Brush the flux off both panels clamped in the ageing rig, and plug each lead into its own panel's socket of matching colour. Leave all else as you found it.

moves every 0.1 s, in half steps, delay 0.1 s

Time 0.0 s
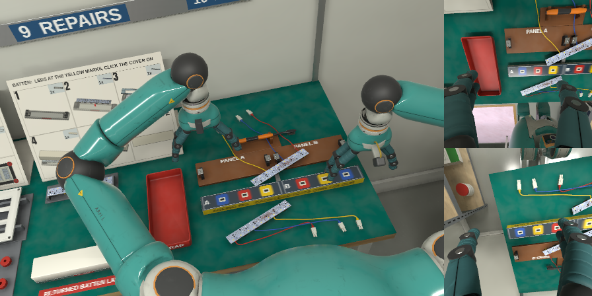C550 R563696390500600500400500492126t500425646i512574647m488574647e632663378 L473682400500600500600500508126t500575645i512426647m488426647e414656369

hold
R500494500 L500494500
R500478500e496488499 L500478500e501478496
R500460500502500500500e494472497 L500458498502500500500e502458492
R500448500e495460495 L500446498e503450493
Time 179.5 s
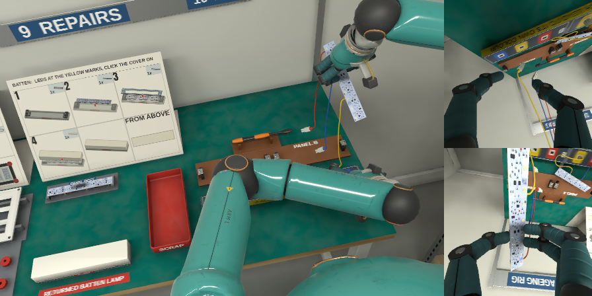C550 R550649421493588547406510467017t500481629i512515630m488515631e625611372 L556699392485560579406466507059t500532645i512469647m488443647e492659360

Rt500505499i500494497m500495498
hold
hold
Ri500495497m500496498
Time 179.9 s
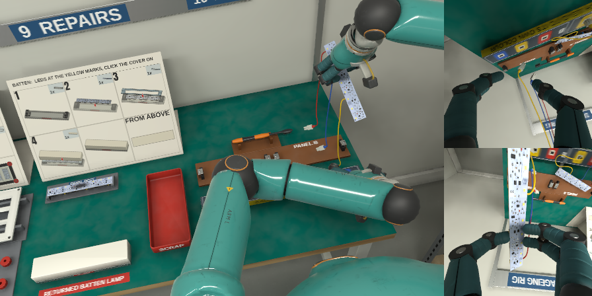C550 R551650421493588547406510467017t500481630i512515631m488514631e625611372 L556699392485560579406466507059t500532645i512469647m488443647e492659360

Rt500503499
hold
hold
hold
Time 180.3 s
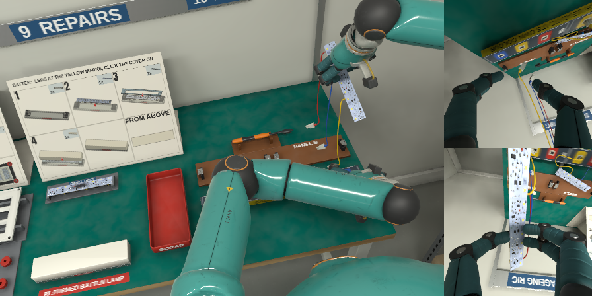C550 R551650421493588547406510467017t500481630i512515631m488514631e625611372 L556699392485560579406466507059t500532645i512469647m488443647e492659360

hold
hold
hold
hold
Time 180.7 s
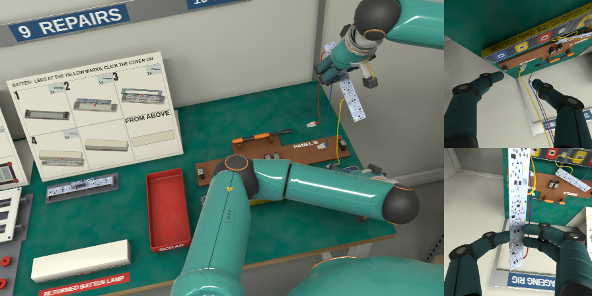C550 R551650421493588547406510467016t500481630i512514630m488514631e625611372 L556699392485560579406466507059t500532645i512469647m488443647e492659360

hold
hold
hold
hold
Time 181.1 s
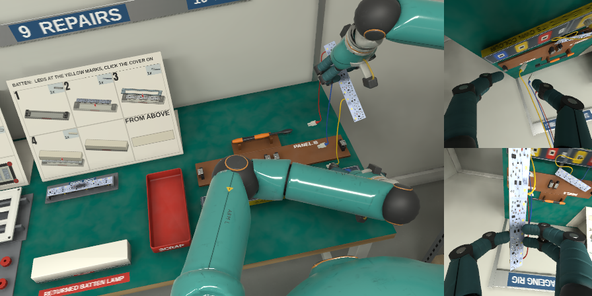C550 R551650421493588547406510467016t500481630i512514630m488514631e625611372 L556699392485560579406466507059t500532645i512469647m488443647e492659360

Ri500497499
hold
hold
hold
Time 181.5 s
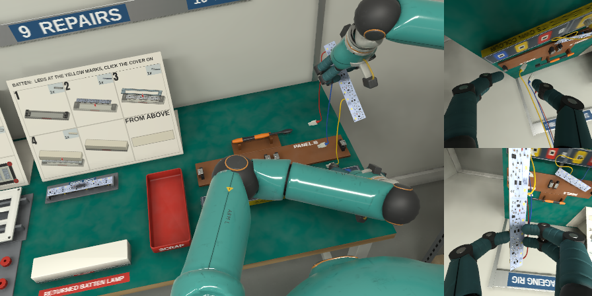C550 R551650421493588547406510467016t500481630i512514630m488514631e625611372 L556699392485560579406466507059t500532645i512469647m488443647e492659360

hold
hold
hold
hold
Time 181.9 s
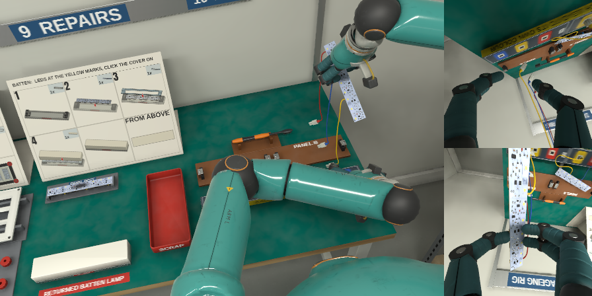C550 R551650421493588547406510467016t500481630i512514630m488514631e625611372 L556699392485560579406466507059t500532645i512469647m488443647e492659360

hold
hold
hold
L492508513497506504500
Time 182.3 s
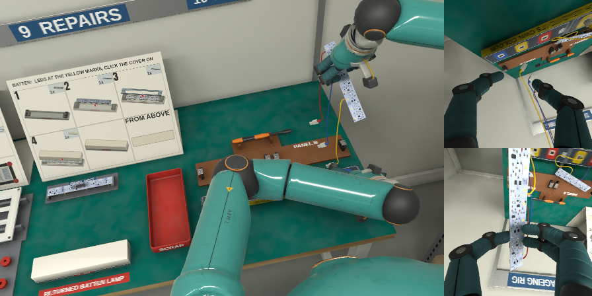C550 R551650421493588547406510467016t500481630i512514630m488514631e625611372 L556699392485560579406466507059t500532645i512469647m488443647e492659360

L485518528495512505500
L481524537495514505500
L483526540495514505500
L487524536
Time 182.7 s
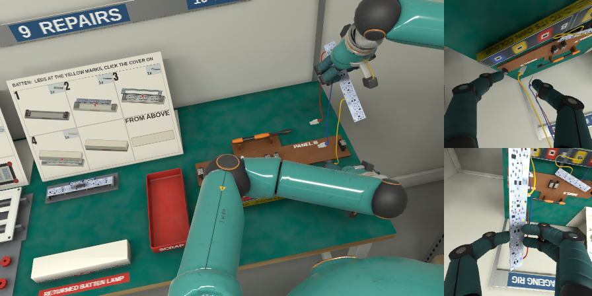C550 R550650421493588547406510467016t500481630i512514630m488514631e625611372 L553703397488561578408464515059t500532645i512469647m488443647e487658361

L490520531
L496514522
L498508514
L499504506
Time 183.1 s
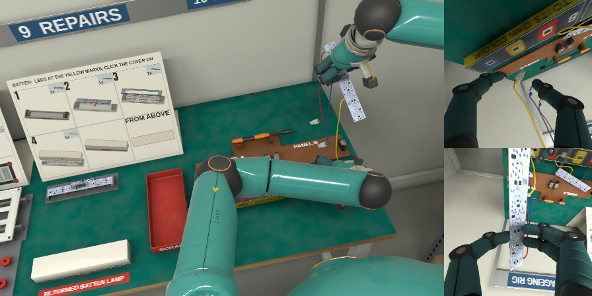C550 R551650421493588547406510467016t500481630i512514630m488514631e625611372 L551707403490562578409462518059t500532645i512469647m488443647e483659361

hold
hold
Ri500498499m500495497 Lt500492500i500506500
hold
Lt500488498i500509498
